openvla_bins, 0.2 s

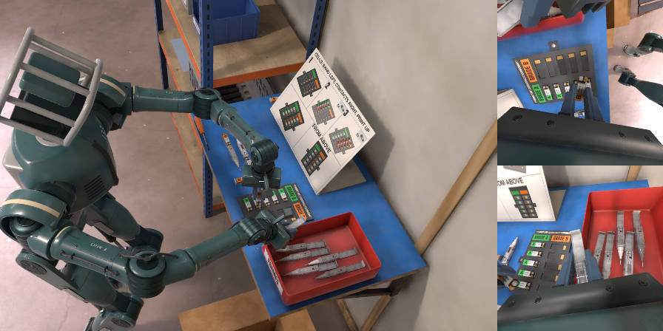R 122 186 1487, 56 7 83, 61 65 -46, 20. L 33 92 1541, -5 62 79, -100 -8 0, 15. Base. Camera 1378, 6 -62 -79

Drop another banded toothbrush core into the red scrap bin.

148 139 119 127 140 145 0 126 139 129 130 114 109 1 128 128 128
